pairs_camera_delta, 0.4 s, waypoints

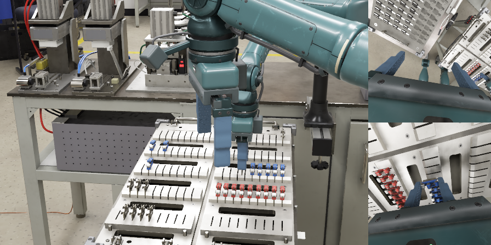R 141 91 1348, 2 93 37, 17 -37 92, 39. L 40 25 794, 2 93 37, -16 -36 92, 110. Base. Camera 1432, -2 -93 -37

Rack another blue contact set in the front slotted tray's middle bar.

R: position x=+3 y=+4 z=+3 rotation rx=+0.0 ry=-0.1 rz=+0.0 grip=-10 | base forward=+0 left=+0 turn_left=+0.0
